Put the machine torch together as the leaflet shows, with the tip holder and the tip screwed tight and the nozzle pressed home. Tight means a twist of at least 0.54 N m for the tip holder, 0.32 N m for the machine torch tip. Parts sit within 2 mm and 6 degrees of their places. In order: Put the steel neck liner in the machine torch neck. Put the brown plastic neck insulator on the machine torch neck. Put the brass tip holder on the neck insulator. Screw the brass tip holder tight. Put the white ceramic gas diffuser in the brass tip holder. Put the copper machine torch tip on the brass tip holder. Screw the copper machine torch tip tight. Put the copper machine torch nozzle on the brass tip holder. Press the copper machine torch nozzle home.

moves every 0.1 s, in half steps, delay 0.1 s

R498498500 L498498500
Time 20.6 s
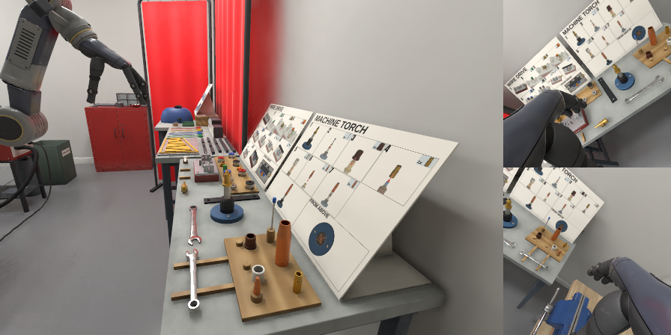C518 R435497290499600500597501523096t515488623i521606624m504606625r487607622l472604602e386510248 L414510403499600501403500477096t515512623i521394624m504394625r487393622l472396602e355526396

B502501500
B508503500
R498500502 B516506500
B523510500
B530513500
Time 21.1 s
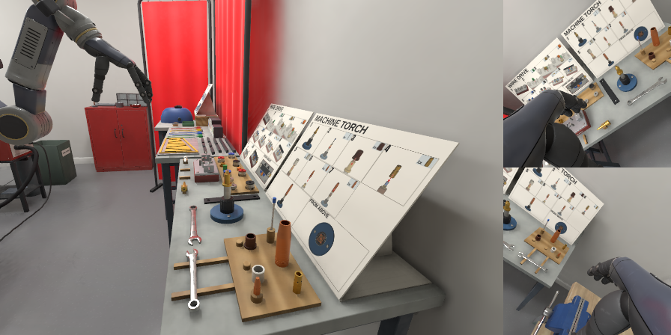C518 R438496292499600500597501522096t515488623i521606624m504606625r487607622l472604602e389510250 L418509405500600501403500477096t515512623i521394624m504394625r487393622l472396602e359526398

B537515500
L497500504 B542518500
B546520499
B549521499
B552521500
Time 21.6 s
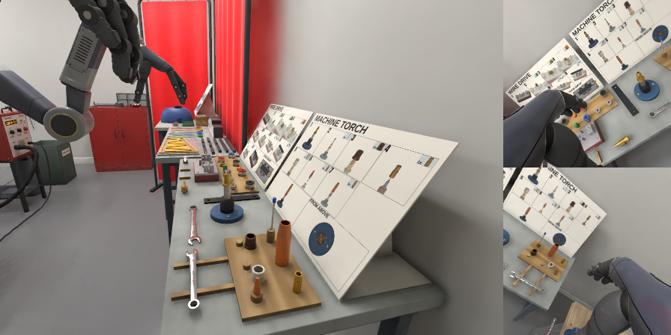C518 R456497305499600500597501522096t515488623i521606624m504606625r487607622l472604602e407510264 L436509418499600501403499478096t515512623i521394624m504394625r487393622l472396602e377526411

B553522500
L498500500 B552522500
B551521500
B549520500
B545519499
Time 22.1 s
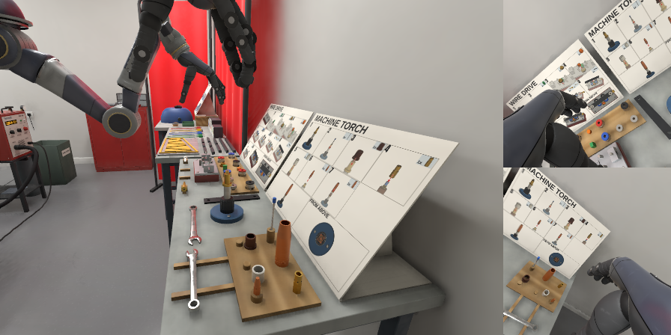C518 R484497325499600500597501522096t515488623i521606624m504606625r487607622l472604602e432510282 L463510438499600501403499478096t515512623i521394624m504394625r487393622l472396602e402526429

B540517499
B535514500
B529512500
B522509500
B514506500
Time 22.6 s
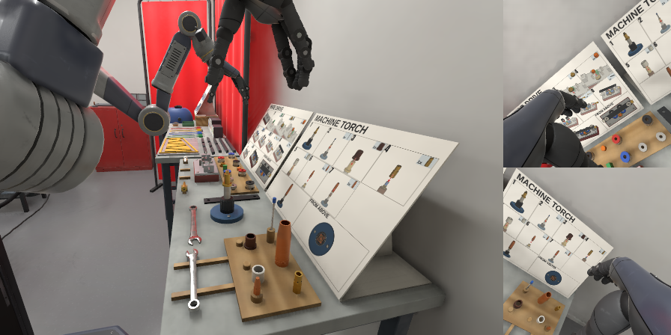C518 R500497337499600500598501522096t515488623i521606624m504606625r487607622l472604602e451510295 L480510450499600501403499478096t515512623i521394624m504394625r487393622l472396602e421526442

B506503500
hold
hold
hold
hold
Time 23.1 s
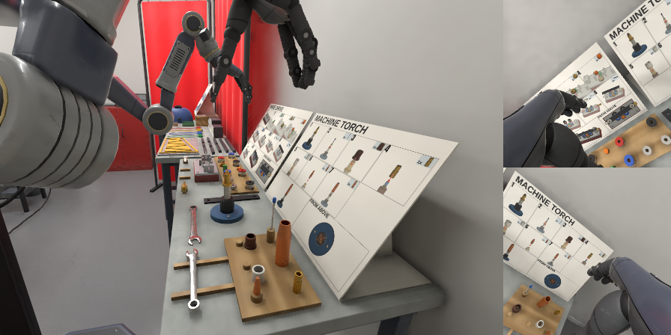C518 R502496338499600500598501522096t515488623i521606624m504606625r487607622l472604602e454510297 L482509452500600501402500478096t515512623i521394624m504394625r487393622l472396602e424526445

hold
hold
hold
hold
hold
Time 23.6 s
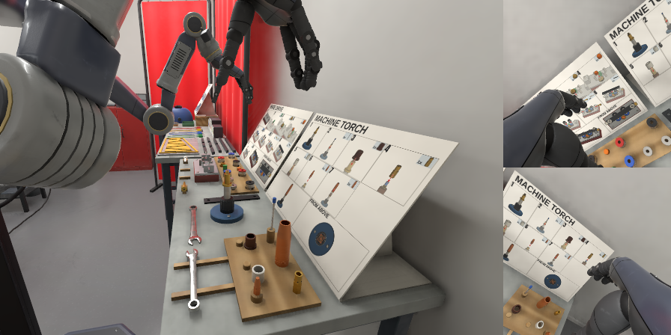C518 R503497339499600500597501522096t515488623i521606624m504606625r487607622l472604602e454510297 L483510452499600501402499478096t515512623i521394624m504394625r487393622l472396602e424526445

hold
Ri499500500m500496500
Ri497500500m500476497r500484501l500495502
Ri496500500m501450480r500456492l502471507
Ri495500500m502446456r502439465l506443491
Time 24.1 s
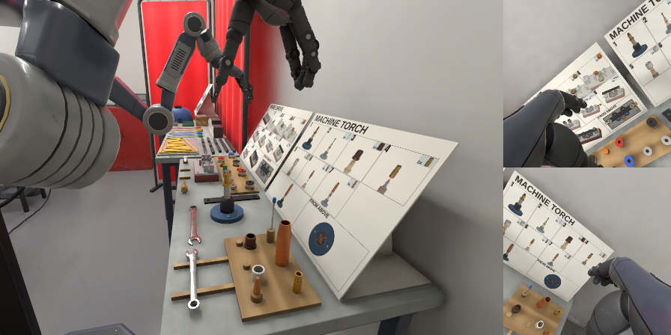C518 R503497339499600500598501522094t515488623i519606624m504589624r487596623l472600604e454510297 L483510452499600501402499478096t515512623i521394624m504394625r487393622l472396602e424526445

Rm502467457r503454448l507443463
Rm501489475l504469455
Rm500498493l501493468
Rm500499495l500500490
Rr500501496l501500496
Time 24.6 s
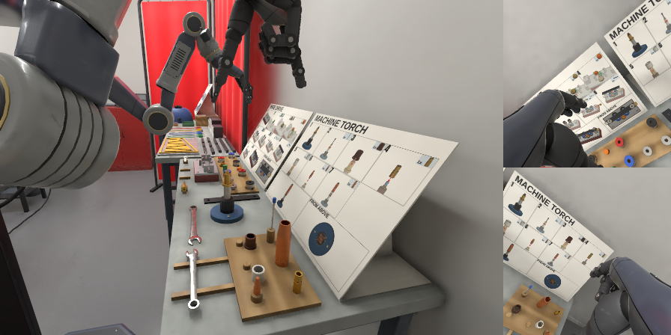C518 R503497339499600500598501522072t515488623i515605624m506544578r490540571l478539564e454510297 L483510452499600501402499478096t515512623i521394624m504394625r487393622l472396602e424526445

Rr500501496
hold
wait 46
Rt500502501i500498501
R498502502
R498506504500498500500t500503501i500496501e497498490
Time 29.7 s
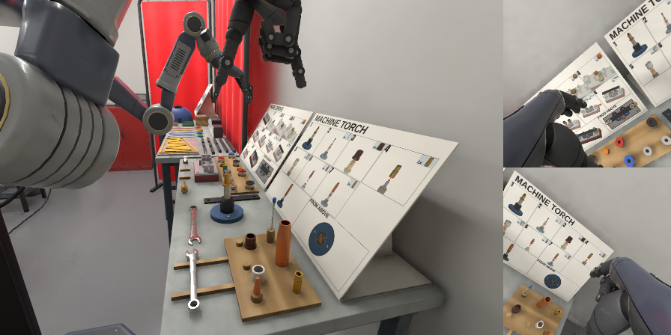C518 R503497339499600500598501522072t515488623i515605624m506544574r490540566l479539560e454510297 L483510452499600501402499478096t515512623i521394624m504394625r487393622l472396602e424526445

R501512508500496500500t500505501i500492502l500500499e494500487
R503516510500494500500t500516503i500482503m500500497r500500497l500500498e492504487
R504522514500492500500t500504501i500495501m501500500r500500499l500500499e490504485
R502528518500490500500t500512502i501488501m500500498r500500498l500501499e488506483
R504532520500490500500t500497498i500505498m500500502r500500502l500500501e489514491
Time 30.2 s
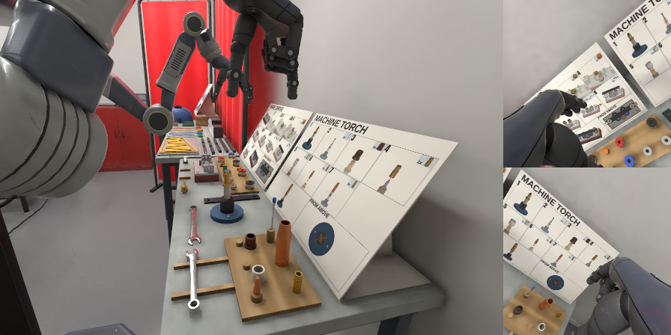C518 R504501341499600500596501527052t515500626i515590627m506544573r490540565l479539559e452510294 L483509452499600501402499478096t515512623i521394624m504394625r487393622l472396602e424526445

R505536522500488500500t500502500i500499500m500500501r500500501
R507538523500488498500t500515500i500486500m500500498r500500499l500500499
R509542527500486498500t500500499i500499499m500500501r500500501l500500501
R510542529502486500500m500500501r500500501l500500501
R509544527502486500500t500494498i500506498
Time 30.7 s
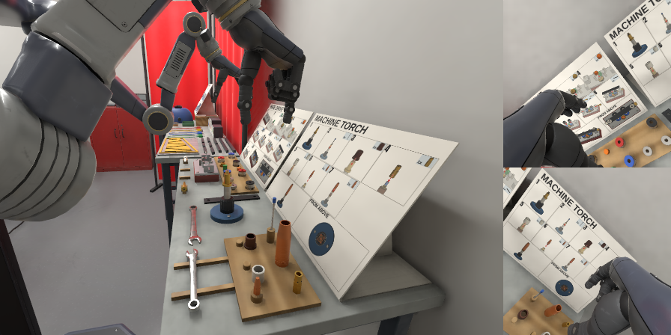C518 R506511347499600499593501537038t515510626i515581627m506544572r490540565l479539559e449516294 L483510452499600501402499478096t515512623i521394624m504394625r487393622l472396602e424526445

R509546527500486500500t500501499
R509548527500484498500t500504500i500496500
R510546529500484498500t500504500i500495500
R508544529500486500500t500513500i500487500m500500498r500500498l500500498
R507542527500486500500t500503500i500497500m499500500r499500500l501500500
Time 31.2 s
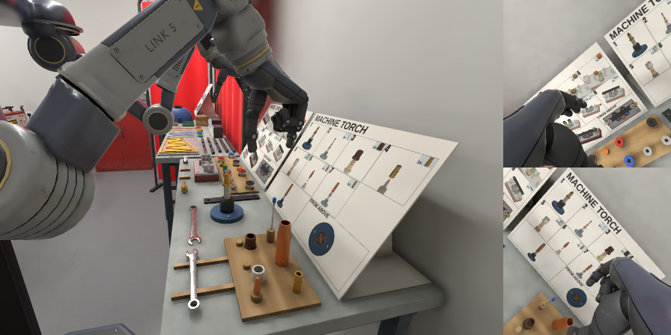C518 R509524355499600500586501550043t515506624i515585625m506544574r490540566l479539560e446523297 L483510452499600501402499478096t515512623i521394624m504394625r487393622l472396602e424526445

R507542521500486498500t500504500i500498500m500500501e492514503
R504542518502488498500t500502500i500496500m500500501
R501542512502490500500t500511499i501486499m500500498r500500498l500500498
R499538508500490500500t500504500i500498500m500499500r501500500l500500499
R498536504500490500500t500508499i500493499m500500499r500500499
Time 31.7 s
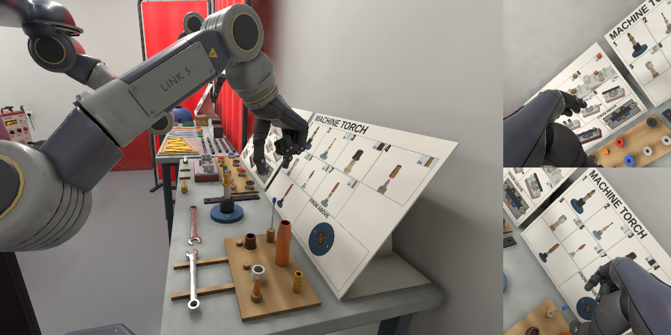C518 R511536360499600500580501561028t515516624i516573625m506544574r490540566l479539559e444527299 L483510452499600501402499478096t515512623i521394624m504394625r487393622l472396602e424526445

R498530502500492500500t501517497i501485497m500500498r500501498l500501498
R498522500500494500500t500503500i500499500m500501501r500500501l500500501
R498514498500496498500t500502500i500499500m500500501r500500501l500500501
R498508498500496498500t499494502i499509502m500500502r500500502
R498502500
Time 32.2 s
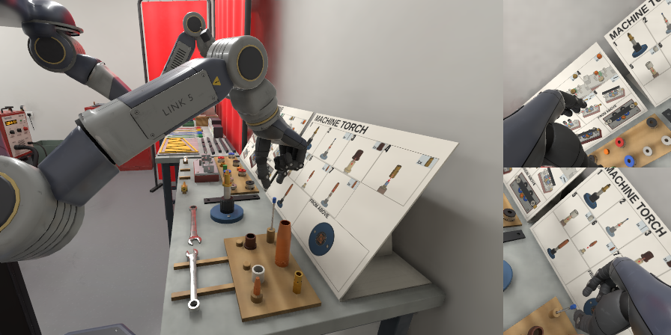C518 R512544361499600499575501566014t515526623i516566624m506544573r490540565l478539559e441531300 L483510452499600501402499478096t515512623i521394624m504394625r487393622l472396602e424526445

Ri499504501
Rt500499500
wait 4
R496496500
hold
hold
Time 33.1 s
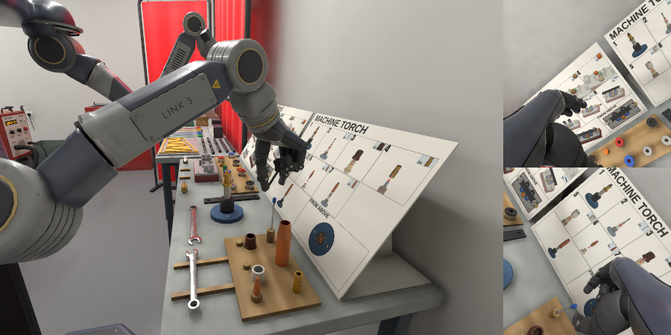C518 R511545361500600499574501567019t515523624i515571626m506543574r490541566l478539559e441531300 L483510452499600501402499478096t515512623i521394624m504394625r487393622l472396602e424526445

hold
R498502500t500501500i500499500
R498506500i500498500
R500512500t501506499i501494499m500500499r500500499
R500516500t500502500i500498500m500500501r500499500
R498520500t500506499i500494499m500500499r500500499
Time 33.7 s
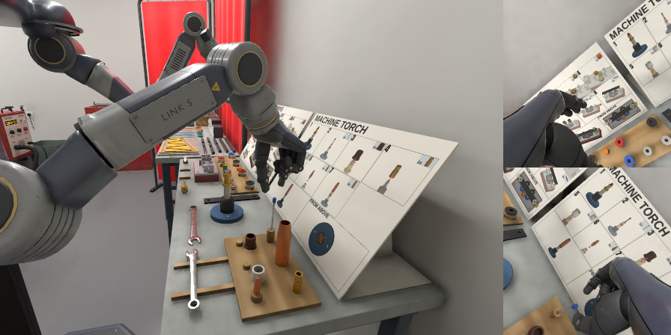C518 R512546361500600499574501567016t515525624i515569625m506543574r490541566l478539559e440531300 L483510452499600501402499478096t515512623i521394624m504394625r487393622l472396602e424526445

R498520498502502502500t499500500i499500500m500500501r500500501
R500520498t500505499i500494499m500500499r500500499
R500518498500500500500t500499501i500500501m500500501r500500501
R498514500t501504499i501495499m500501500r500500499
R498510500t500498501i500502501m500500501r500500501
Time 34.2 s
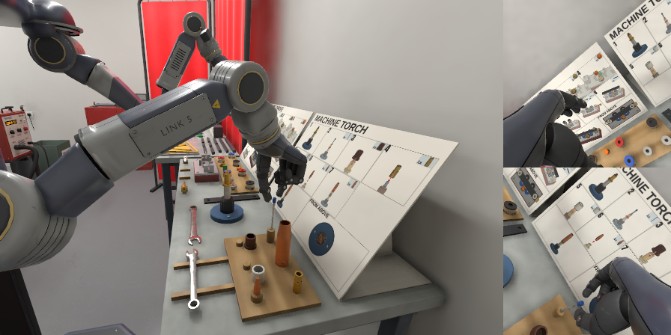C518 R512552361499600500575501566009t515530624i515564625m506543573r490540565l478539559e438534300 L483510452499600501402499478096t515512623i521394624m504394625r487393622l472396602e424526445

Ri499502500
hold
hold
Rt500503499i500498499
R498498502t501509498i501492498m500500498r500500498l501500499
Rt500503500i500499500m500501500r500500499l501500500
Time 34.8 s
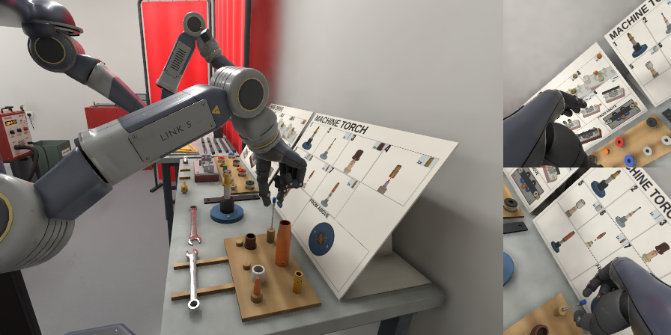C518 R512553361499600500575501566011t515528624i515565625m506543574r490540566l478539559e437534300 L483510452499600501402499478096t515512623i521394624m504394625r487393622l472396602e424526445

Rt501507499i501495499m500500498r500500498l500500499
Rt501511497i502490497m500500497r500500497l500500497
Rt499500500i500501500m500500501r500500501l500500501
Rt500501500i500499500m500500501r500500501l500500501
Rt500505498i500496499m500500497r500501498l500501498
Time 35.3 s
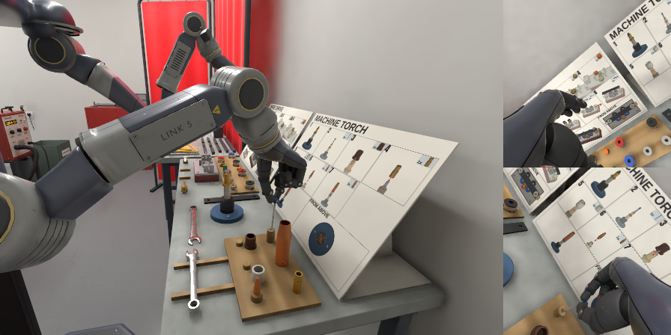C518 R512553361499600500575501566000t516538623i517556623m507543572r490540564l479539557e438534300 L483510452499600501402499478096t515512623i521394624m504394625r487393622l472396602e424526445

Rt500506499i500495499m500500497r500500497l501501497
Rt500503500i500498500m500500497r500500497
Rt500502500m500500497r500500497l501501498
Rt500503499i501497499l500500498
Rt500504499i501496499m500500497r500500497l500500498
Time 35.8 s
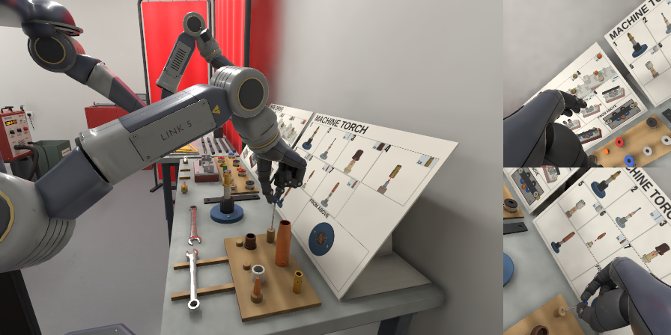C518 R512553361499600500575501566000t516539623i516557624m507544570r490540562l479540556e438534300 L483510452499600501402499478096t515512623i521394624m504394625r487393622l472396602e424526445

Rm500500497r500501497l500500498
Rt500504499i500496499m500500497l500501498
Rt500505498i500495498m500500497l500501498
Rt500506498m500501498r499501499
Ri501495498r499501499
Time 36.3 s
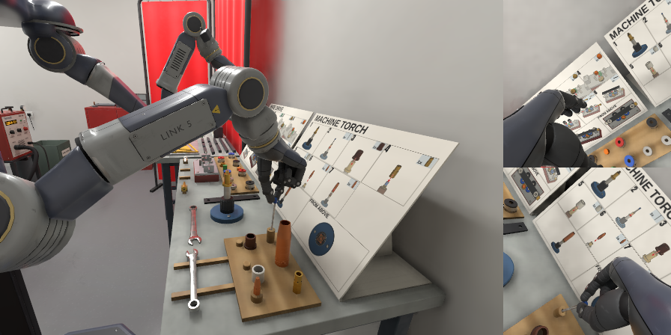C518 R512553361499600500575501566000t516539623i516556624m507544565r490541558l479541552e438534300 L483510452499600501402499478096t515512623i521394624m504394625r487393622l472396602e424526445

Rt500507498i501495499
Rr500501499
Ri501494498
Ri501493498
Rt500505498i500495498
Rt500507498i500494498
Rt500509497i501493497
Rt500510496i501492497
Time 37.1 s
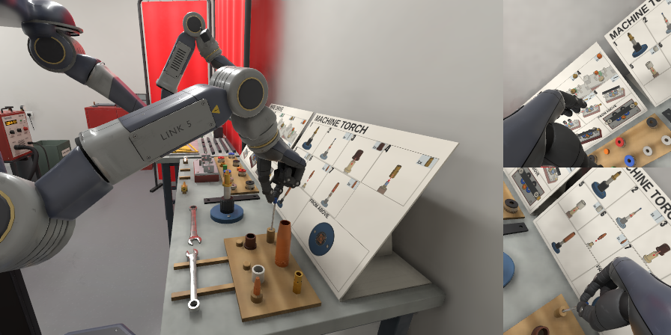C518 R512553361499600500575501566000t516541623i517554624m507545563r490543556l478541551e438534301 L483510452499600501402499478096t515512623i521394624m504394625r487393622l472396602e424526445

Rt501511496i502490496
Rt501511495
Rt500510496i502491496
hold
Rt497496502i498505502m500499508r500498507l501498506
Rt497499502i498503502m499499511r500498510l501498509
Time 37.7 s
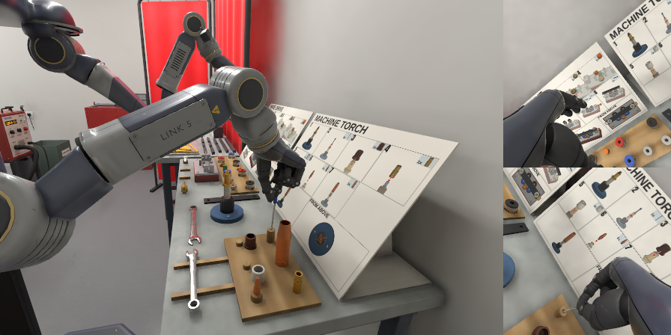C518 R512553361499600500575501567000t518542622i518552623m507545563r490542556l478541551e438534301 L483510452499600501402499478096t515512623i521394624m504394625r487393622l472396602e424526445

Rt498494502i499502502
Rt499502499i500499499r500500503l500500503
Rt500510496i501492496m500500498r500500498l500500498
Rt500507498i501496498m500500498r500500498l500500498
Rt500500501i500501501m500499500r500500501l500500501
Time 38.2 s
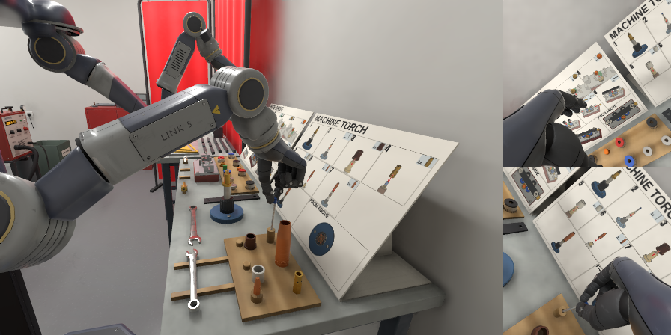C518 R512553361499600500575501566000t517540624i517554624m506544573r490541564l479539558e438534301 L483510452499600501402499478096t515512623i521394624m504394625r487393622l472396602e424526445

Rt500497501i500503501m500500501
Rt499496501i499504501r500500501l500500501
Rt499495500i499505500
Rt499492499i499507500
Ri499507500m500500501
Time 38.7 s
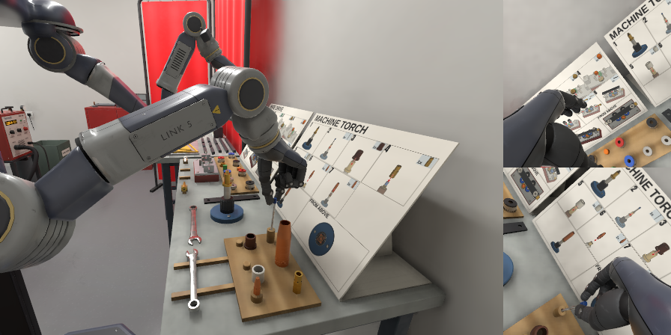C518 R512553361499600500575501566000t516536625i516558625m506544573r490540565l478539559e438534300 L483510452499600501402499478096t515512623i521394624m504394625r487393622l472396602e424526445

Rt499495500r500500501
hold
hold
R498496500t500498500i500503500
R498492500t500498500
R498486500t500495500i500505500
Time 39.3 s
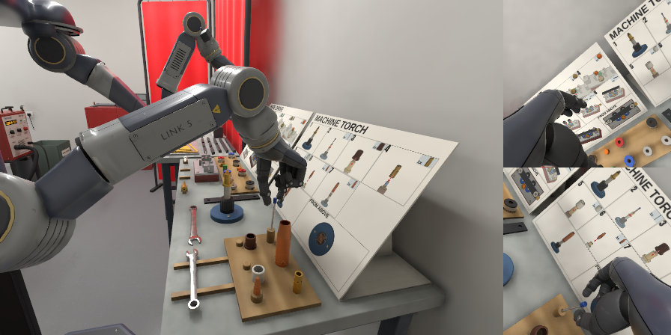C518 R512553361499600500575501566012t515528625i515565625m506544574r490540566l478539559e438534300 L483510452499600501402499478096t515512623i521394624m504394625r487393622l472396602e424526445

R498482500
R498482500t500495500i500505500
R498484500
R498490500
hold
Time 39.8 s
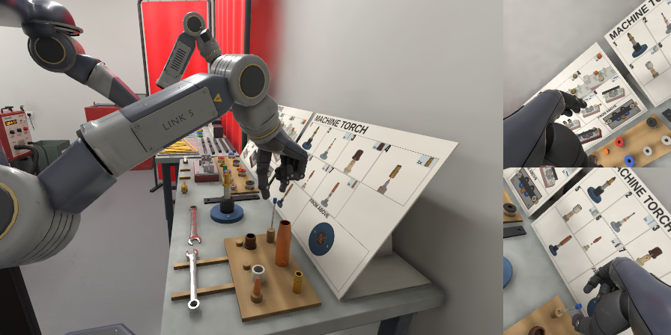C518 R512549361499600500575501566021t515522625i516572625m506544574r490540566l478539559e439533300 L483510452499600501402499478096t515512623i521394624m504394625r487393622l472396602e424526445

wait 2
Rt500497500i500505501m500500503
Rt500487501i501515502m499502518
Rt500476501i504524501m498521541
Rt500472498i507525498m498547545
Rt500479497i505516498m500558529
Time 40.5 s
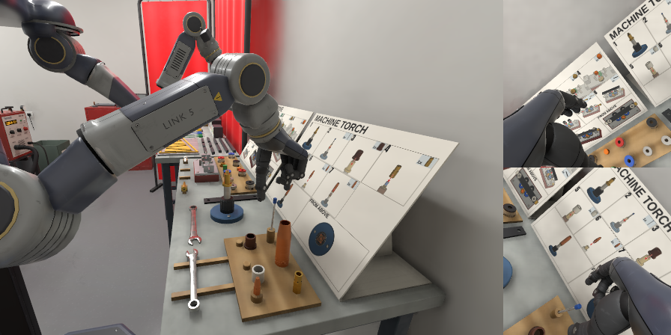C518 R512549361499600500575501566055t515503626i518593627m505554607r490540566l478539559e439533300 L483510452499600501402499478096t515512623i521394624m504394625r487393622l472396602e424526445

Ri504509498m502536509
Ri502504499m502520500
hold
Rt500502501i500498501m500502500
hold
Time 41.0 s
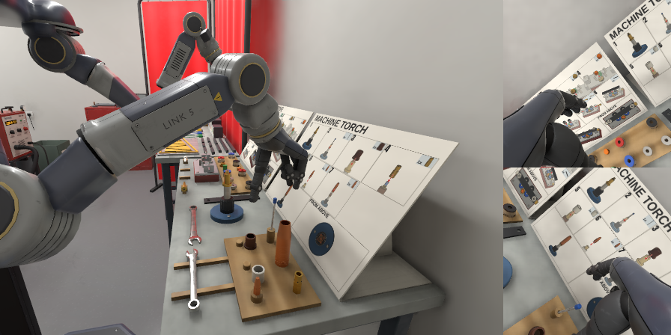C518 R512549361499600500575501566096t515488623i524606624m506606625r490540566l478539559e439533300 L483510452499600501402499478096t515512623i521394624m504394625r487393622l472396602e424526445

hold
hold
Rt500503501i500497501m500497500
Rt500505502i500498501m500499500
Rt500503501m500499500
R498500500t500504501i500499500m500499500r500500499
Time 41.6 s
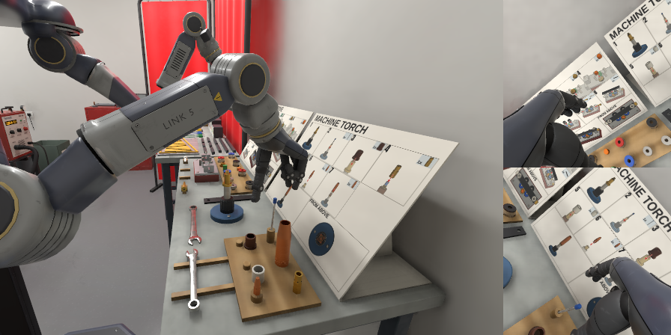C518 R512549361499600500575501566093t515494625i523601626m506602626r490540566l478539559e439533300 L483510452499600501402499478096t515512623i521394624m504394625r487393622l472396602e424526445

Rt500501500i500501500m500498500r500499500
R498500498t500501499i501500499m500496499r500499500
Rt500502499i501501499m500496500r500500501
R496500500t500503500m500495500r500501500
R496502500t500505500i500499498m500495500
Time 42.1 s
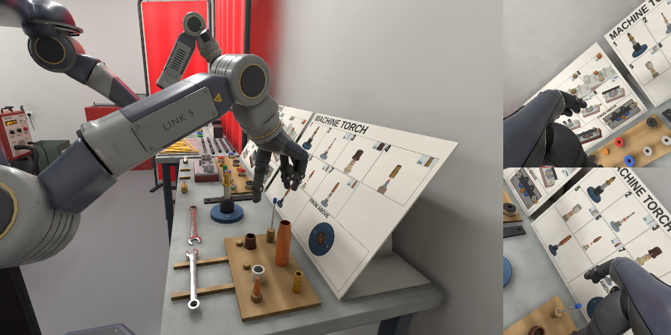C518 R512549361499600500575501566085t515497624i524596627m506598625r490540566l478539559e439533300 L483510452499600501402499478096t515512623i521394624m504394625r487393622l472396602e424526445

R498504500t500501500i500501499m501500500
R498504500t500506501i500504499m500498500r500500499
Rt500504500i500500499m500495500r500499500e502496496
R498502500i500493499m500495500
R498502498i500491499m500495500
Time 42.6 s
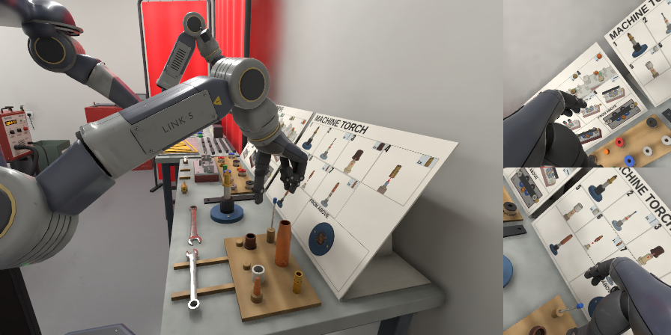C518 R512550361499600500575501566078t515503625i524598626m506593625r490540566l478539559e439533300 L483510452499600501402499478096t515512623i521394624m504394625r487393622l472396602e424526445

R496504498t500503499i500491499m500495500
Rt500503500i500496500m500495500r500501500
R498502500t500504500i500495500m500495500
R498502500t500505500i500495500m500495500
R496504500i500495500m500495500
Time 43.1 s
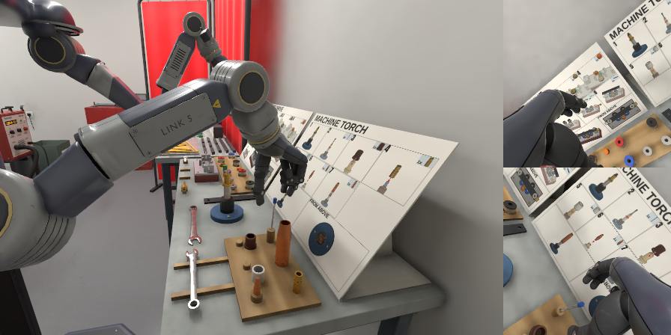C518 R512551361499600500575501566064t515507624i524586625m506585625r490540566l478539559e438533300 L483510452499600501402499478096t515512623i521394624m504394625r487393622l472396602e424526445

Rt500504500i500495500m500495500
R498502498t500504500i500495500m500495500
R498502498t500504500i500495500m500495500
R498504498t500504500i500495500m500495500
R498502500t500504500i500496500m500496500
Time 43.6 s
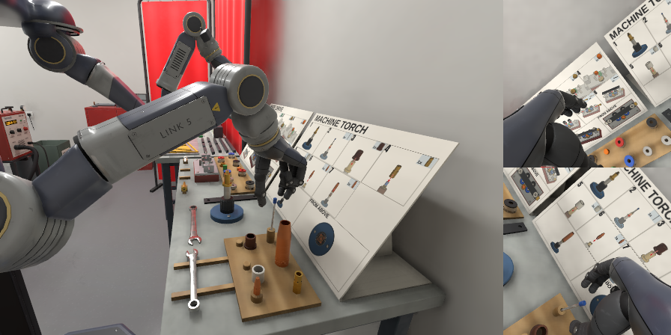C518 R512552361499600500575501566048t515514624i523577625m506576625r490540566l478539559e438534300 L483510452499600501402499478096t515512623i521394624m504394625r487393622l472396602e424526445

R498502500t500504500i500495500m500495500
Rt500504500i500496500
Rt500504500
R498500500t500504500i500496500m500496500
Rt500504500
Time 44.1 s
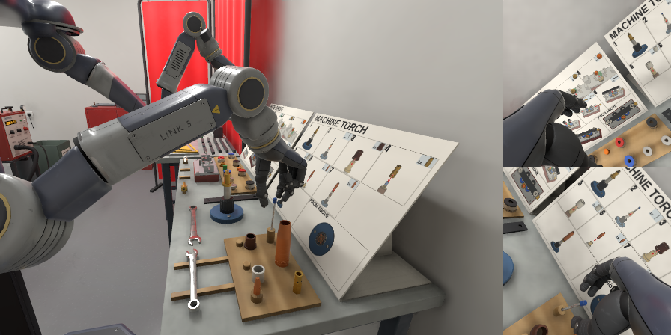C518 R512553361499600500575501566037t515519624i523571625m506571625r490540566l478539559e438534300 L483510452499600501402499478096t515512623i521394624m504394625r487393622l472396602e424526445

Rt500505500
Rt500501500
Rt500505499i500497499m500497499r500500499
Rt500502500i500499500m501500500r500499500
Rt500504500i500499500m500498500r500500499
Rt499501501r500500501
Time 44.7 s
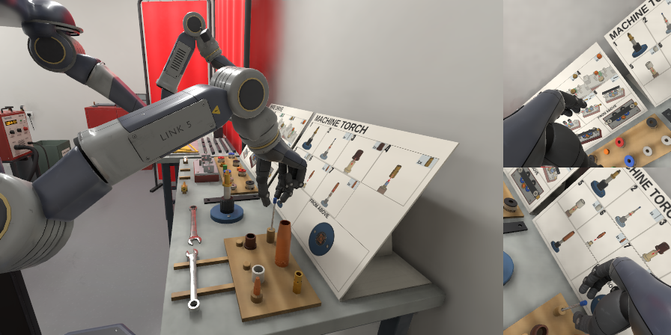C518 R512553361499600500575501566026t516525624i523566625m506566625r490540566l478539559e437534300 L483510452499600501402499478096t515512623i521394624m504394625r487393622l472396602e424526445

Rt500503500i500499500r500501500
Rt500509498i500495499m500495499r500500498l501500499
Rt500503499i500499500m500499500r499500500l501500500
Rt500499500m500501500r500500501
Rm500502501l500500501
hold
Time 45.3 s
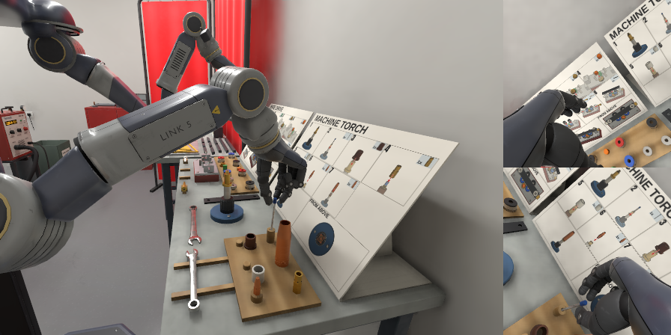C518 R512553361499600500575501566017t515531624i523564625m506564625r490540566l479539559e437534300 L483510452499600501402499478096t515512623i521394624m504394625r487393622l472396602e424526445

hold
Rt500504500i500496500m500495500
hold
Rt500504500i500496500m500494499
Rt500503500i500496500m500495499
Rt500503500i500496500m500495500
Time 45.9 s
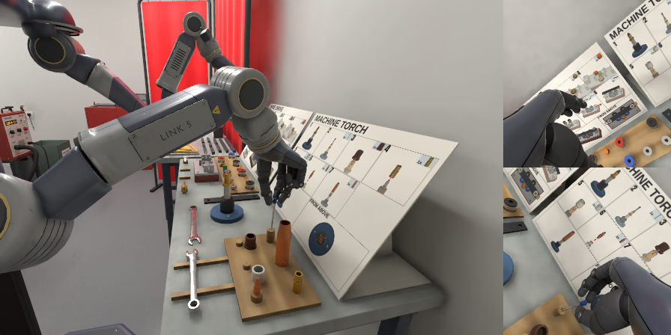C518 R512553361499600500575501566011t515534624i524561625m506559625r490541566l479539560e437534300 L483510452499600501402499478096t515512623i521394624m504394625r487393622l472396602e424526445

Rt500503500i500496500m500496500
Rt499503500i500496500m500496500
Rt499503500i500496500m500495500
Rt499500500i500495500m501500500
Ri500498500m501500500
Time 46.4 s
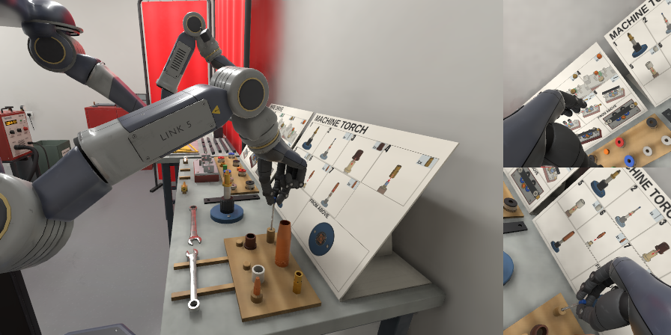C518 R512553361499600500575501566001t515537624i524555625m506552625r490541566l479539560e437534300 L483510452499600501402499478096t515512623i521394624m504394625r487393622l472396602e424526445

Rt501505499i499499499m500499499r500500499l500500499
Rt501508498i499499499m499496499r500500497l500500497
Rm499496498
Rt501506498i499496499r500500497l501500497
Rt501506498i499495498m500498499r500500497l501501498
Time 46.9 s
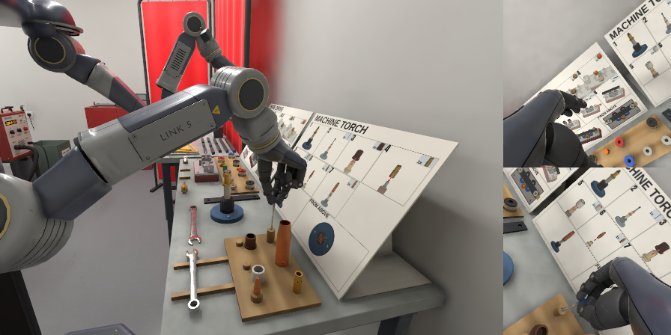C518 R512553361499600500575501566000t515539624i523555626m506550624r490540563l479539557e437534300 L483510452499600501402499478096t515512623i521394624m504394625r487393622l472396602e424526445

Ri499494498r500500497l501501498
Rr500500497l500500498
Ri499495498r500500497l500500498
Rt500504499i499496499m500500501l500500498
Rr499501499l500501499
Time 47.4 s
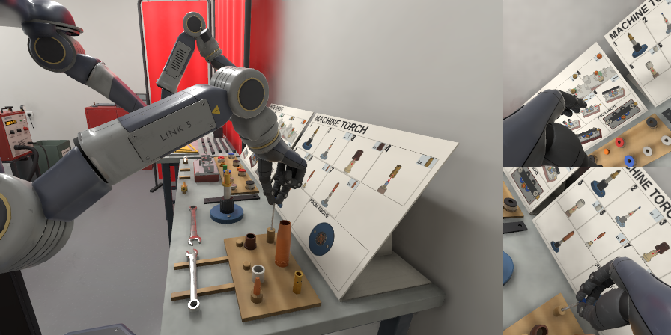C518 R512553361499600500575501566000t515540624i524554625m506550624r490540559l479540553e437534300 L483510452499600501402499478096t515512623i521394624m504394625r487393622l472396602e424526445

Ri499497499m500499500
Rt501505499m500498499r500502500
hold
hold
Rt501506498i499495499
